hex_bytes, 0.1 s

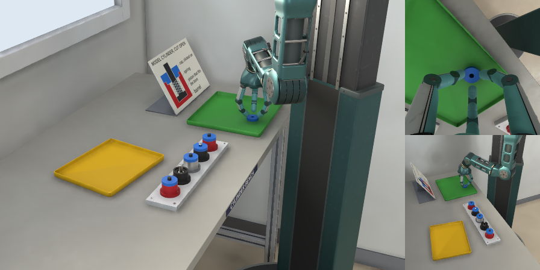R 171 719 1622, 0 100 0, -15 0 -99, 33, tips 0 -26 153, 21 12 153, -21 12 153. Base. Camera 1576, 0 45 90, 100 -1 0

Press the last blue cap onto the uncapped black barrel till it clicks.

8088037FD800800800A9A800800800800800800800800800800800800
